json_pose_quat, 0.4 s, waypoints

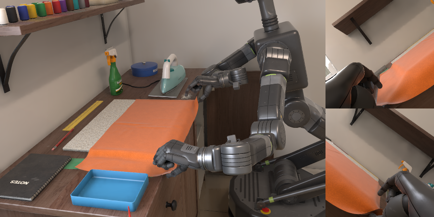R 414 184 824, 65 15 -75, 73 17 67, 26, tips 15 17 124, 15 73 125, 6 44 74, -10 40 66, -21 39 60. L 410 730 820, 65 -12 -75, -74 13 -67, 21, tips 15 -20 124, 15 -69 125, 6 -44 74, -10 -40 66, -21 -39 60. Camera 195 1443 1301, 25 -89 -38, -97 -24 -7
{"right": {"position": [0.414, 0.184, 0.824], "rotation": [0.221, 0.582, 0.731, 0.280], "gripper": 0.026, "thumb": [0.015, 0.017, 0.124], "index": [0.015, 0.073, 0.125], "middle": [0.006, 0.044, 0.074], "ring": [-0.010, 0.040, 0.066], "little": [-0.021, 0.039, 0.060]}, "left": {"position": [0.410, 0.730, 0.820], "rotation": [0.227, -0.600, 0.716, -0.274], "gripper": 0.021, "thumb": [0.015, -0.020, 0.124], "index": [0.015, -0.069, 0.125], "middle": [0.006, -0.044, 0.074], "ring": [-0.010, -0.040, 0.066], "little": [-0.021, -0.039, 0.060]}}

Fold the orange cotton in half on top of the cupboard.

{"right": {"position": [0.410, 0.183, 0.821], "rotation": [0.221, 0.582, 0.731, 0.281], "gripper": 0.016, "thumb": [0.015, 0.024, 0.124], "index": [0.015, 0.065, 0.125], "middle": [0.006, 0.044, 0.075]}, "left": {"position": [0.406, 0.731, 0.817], "gripper": 0.012, "thumb": [0.015, -0.026, 0.124], "index": [0.015, -0.062, 0.126], "middle": [0.006, -0.044, 0.075], "ring": [-0.010, -0.040, 0.067], "little": [-0.021, -0.040, 0.059]}}
